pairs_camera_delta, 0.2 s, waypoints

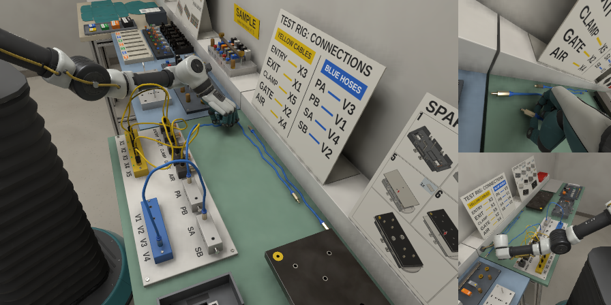R -17 -87 1083, -2 81 59, 96 19 -23, 0, tips 18 35 105, 19 56 107, 7 44 73, -10 40 65, -21 39 58. Base. Camera 1480, 0 -77 -64

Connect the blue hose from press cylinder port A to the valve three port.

position x=+1 y=-7 z=-6 grip=-1 thumb thumb_x=+3 thumb_y=+20 thumb_z=-12 index index_x=+4 index_y=-19 index_z=-12 middle middle_x=+0 middle_y=+0 middle_z=-4 ring ring_x=+0 ring_y=+0 ring_z=-4 little little_x=+0 little_y=+0 little_z=-4 | base forward=+0 left=+0 turn_left=+0.0
